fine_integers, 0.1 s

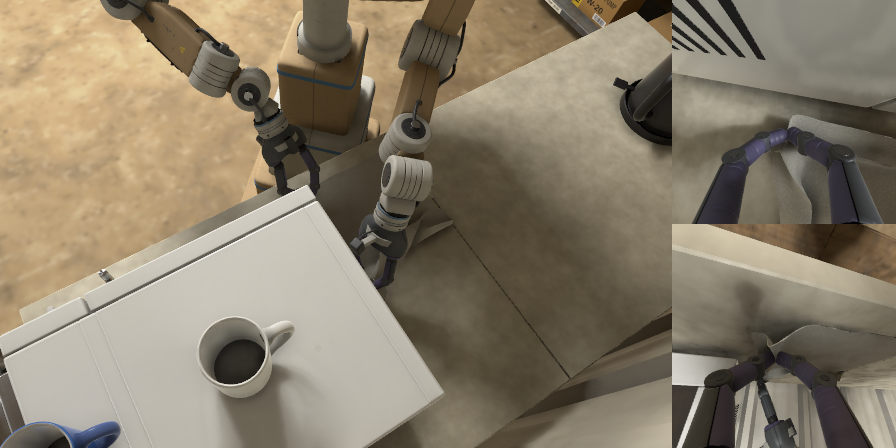R 395 74 918, 36 58 -74, -85 53 0, 0, tips 0 -17 145, 0 -3 145. L 550 219 919, 47 -9 -88, -48 -86 -17, 0, tips 0 11 145, 0 -3 143. Camera 892 197 1837, -43 -6 -90, -24 97 5
39502,7438,91774,-11901,21422,4653,0,0,-1738,14482,0,-310,14455,55047,21866,91859,-28941,8170,-7585,0,0,1059,14469,0,-332,14289

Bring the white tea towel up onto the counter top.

39760,6665,90519,-11917,21480,4593,0,0,468,13459,0,-3016,12322,55448,21753,90881,-28834,8204,-7657,0,0,-1080,13345,0,2152,12677
